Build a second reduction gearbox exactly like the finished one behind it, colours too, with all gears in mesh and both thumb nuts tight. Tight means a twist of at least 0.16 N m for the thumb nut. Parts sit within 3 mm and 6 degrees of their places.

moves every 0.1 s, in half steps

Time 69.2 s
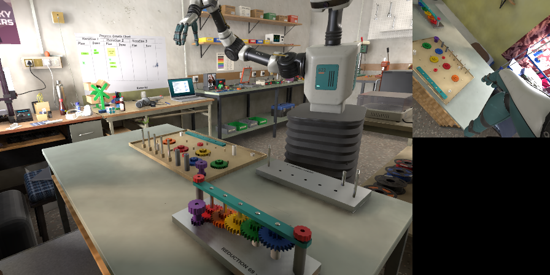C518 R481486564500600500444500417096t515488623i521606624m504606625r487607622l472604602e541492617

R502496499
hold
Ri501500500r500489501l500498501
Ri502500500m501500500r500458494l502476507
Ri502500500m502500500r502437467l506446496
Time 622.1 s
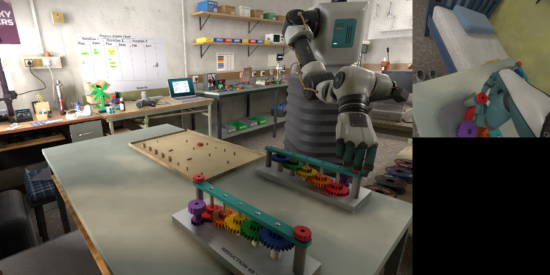C518 R586570383498600500472500404011t517528607i518566608m506544574r490540566l478539559e604531484

Ri500499500
Rt500498499i500498499
Rt500501498i500496498m500500497r500500498l501500498
Rr500500497
Rt500503499i501495498m500500497l501500497
Rt500503499i501494498m500500497r500500497
Rm500500497r500500497l500500498
Rm500500497l500500498
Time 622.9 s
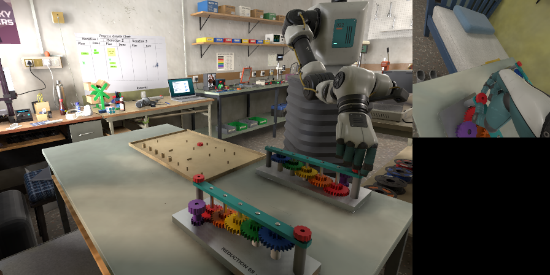C518 R586570382498600500472500404010t517529606i518564608m506544569r490540562l479539555e604531484

Rm500500497r500500497l500501498
Rm500500497l500501498
Rm500500497r500501497l500501498
hold
Rm500501498l500501499
hold
Rr500501499l500501499
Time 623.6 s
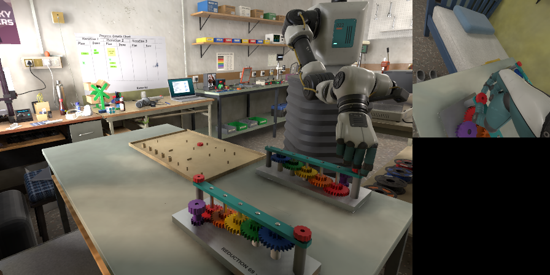C518 R586570382498600500472500404010t517529606i518565608m506545564r490542557l478542552e604531484

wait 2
Rt500504499i500497499m500500501r500500501l500500501
Rt500499500i500503500m500500502r500499502l500499502
Rt500497500i501505500m500500503r500499503
Rt496498500i504504500m500500503r500499503l501499502
Rt491500500i509500500l501500502
Rt488502500i512496500m500500502r500500502
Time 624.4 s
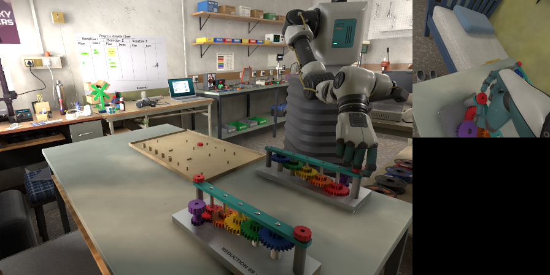C518 R586570383499600500472500404015t513527606i522569608m506545567r490540561l479541554e604531484

Rt489503500i510495500
Rt495504500i504494500m500500502l500500501
Rt501506499i498493499r500500501
Rt505508499i495492498l500500501
Rt506506499r500500501
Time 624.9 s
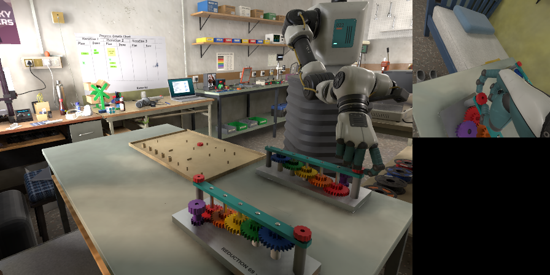C518 R586570383499600500472500404004t505533606i529560608m506545570r490540562l479541556e604531484

Ri497496498
Rt505503499i496497498m500500501r500500501
Rt506503498i495497497l500500501
Rt507503498i494497497
Rt508502498i495496497
